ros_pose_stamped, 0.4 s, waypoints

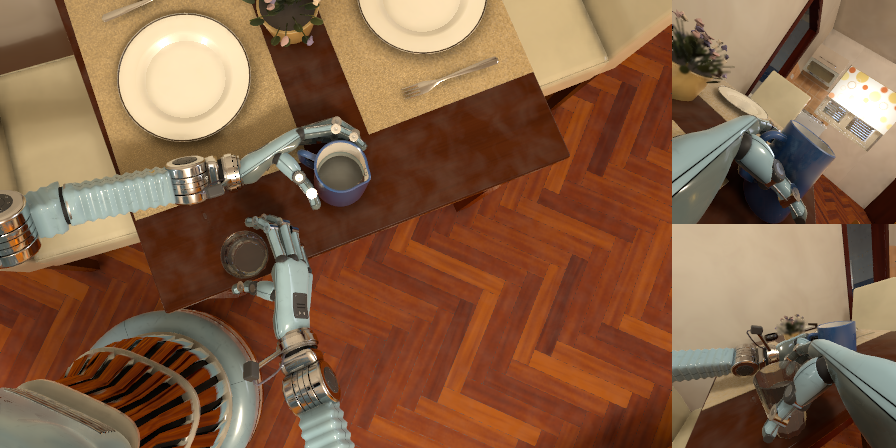R 415 -134 65, -6 79 -61, 98 17 12, 96, tips 16 34 128, 25 146 128, 6 145 129, -12 145 124, -28 146 107. L 604 -209 62, -22 -95 -23, -97 24 -5, 108, tips 16 -27 127, 24 -152 128, 7 -153 128, -11 -153 122, -28 -154 104. Camera 399 -297 1148, 12 5 -99, 40 -92 0
right_pose: {position: {x: 0.4148, y: -0.1344, z: 0.0651}, orientation: {x: -0.557, y: -0.704, z: -0.324, w: 0.299}}
right_gripper: {position: 0.0955}
right_thumb: {thumb_x: 0.0165, thumb_y: 0.0338, thumb_z: 0.1284}
right_index: {index_x: 0.0250, index_y: 0.1464, index_z: 0.1278}
right_middle: {middle_x: 0.0062, middle_y: 0.1452, middle_z: 0.1287}
right_ring: {ring_x: -0.0115, ring_y: 0.1452, ring_z: 0.1236}
right_little: {little_x: -0.0280, little_y: 0.1459, little_z: 0.1067}
left_pose: {position: {x: 0.6043, y: -0.2088, z: 0.0624}, orientation: {x: 0.473, y: -0.627, z: 0.396, w: 0.476}}
left_gripper: {position: 0.1080}
left_thumb: {thumb_x: 0.0163, thumb_y: -0.0275, thumb_z: 0.1269}
left_index: {index_x: 0.0242, index_y: -0.1523, index_z: 0.1281}
left_middle: {middle_x: 0.0069, middle_y: -0.1532, middle_z: 0.1280}
left_ring: {ring_x: -0.0112, ring_y: -0.1530, ring_z: 0.1225}
left_little: {little_x: -0.0279, little_y: -0.1537, little_z: 0.1044}

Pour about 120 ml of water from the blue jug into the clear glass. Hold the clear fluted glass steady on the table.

right_pose: {position: {x: 0.4180, y: -0.1752, z: 0.1090}, orientation: {x: -0.557, y: -0.704, z: -0.323, w: 0.299}}
right_gripper: {position: 0.1080}
right_thumb: {thumb_x: 0.0165, thumb_y: 0.0208, thumb_z: 0.1257}
right_index: {index_x: 0.0250, index_y: 0.1555, index_z: 0.1277}
right_middle: {middle_x: 0.0062, middle_y: 0.1557, middle_z: 0.1274}
right_ring: {ring_x: -0.0115, ring_y: 0.1557, ring_z: 0.1223}
right_little: {little_x: -0.0281, little_y: 0.1547, little_z: 0.1036}
left_pose: {position: {x: 0.6057, y: -0.1782, z: 0.1127}, orientation: {x: 0.473, y: -0.627, z: 0.396, w: 0.476}}
left_thumb: {thumb_x: 0.0163, thumb_y: -0.0225, thumb_z: 0.1260}
left_index: {index_x: 0.0253, index_y: -0.1554, index_z: 0.1269}
left_middle: {middle_x: 0.0069, middle_y: -0.1562, middle_z: 0.1278}
left_ring: {ring_x: -0.0112, ring_y: -0.1561, ring_z: 0.1224}
left_little: {little_x: -0.0279, little_y: -0.1552, little_z: 0.1029}
